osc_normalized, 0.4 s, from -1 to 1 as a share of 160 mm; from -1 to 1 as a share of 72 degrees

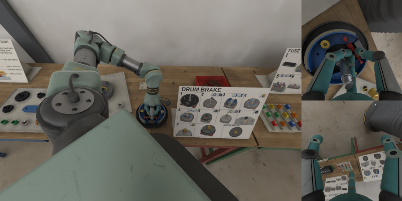R 362 -406 460, 0 0 -100, 0 100 0, 142, tips 0 -82 147, 71 41 147, -71 41 147. L 300 295 85, -24 -26 -93, -67 -65 36, 6, tips 0 17 146, 6 -4 145, -6 -4 146. Base. Head 48 54. Camera 74 54 682, 39 44 -81, 74 -67 0

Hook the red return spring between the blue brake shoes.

[0.000, 0.000, 0.000, 0.000, 0.000, 0.000, -1.00, 0.000, 0.000, 0.000, 0.000, 0.000, 0.000, 0.000, 0.000, 0.000, 0.004, 0.002, -0.016, 0.000, 0.000, 0.000, 1.00, 0.000, 0.000, 0.000, 0.000, 0.000, 0.000, 0.000, 0.000, 0.000, 0.000, 0.000, 0.000, 0.000, 0.000]
